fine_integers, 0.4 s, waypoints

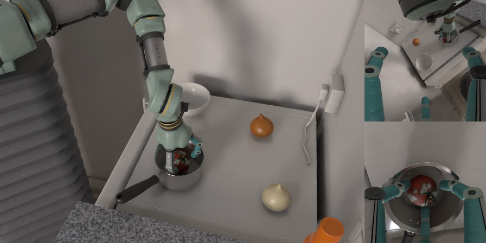R 420 -338 -2, 17 3 -98, 19 -98 0, 63, tips 0 -40 146, 33 19 146, -34 20 146. L 398 4 352, 39 -66 -65, -86 -51 1, 142, tips 0 82 147, 71 -41 147, -71 -41 147. Camera 103 -917 739, 36 64 -68, 87 -49 -1
41957,-33763,-224,-31016,-3035,-2751,6278,0,-4003,14631,3339,1936,14635,-3416,1993,14649,39752,388,35174,21951,-12453,10112,14210,0,8202,14656,7109,-4106,14653,-7110,-4105,14652

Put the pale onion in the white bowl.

41986,-34191,5267,-31024,-3040,-2737,6612,0,-4137,14629,3510,2055,14653,-3559,2073,14656,39762,391,35167,21949,-12458,10124,14210,0,8202,14656,7110,-4106,14652,-7110,-4105,14652
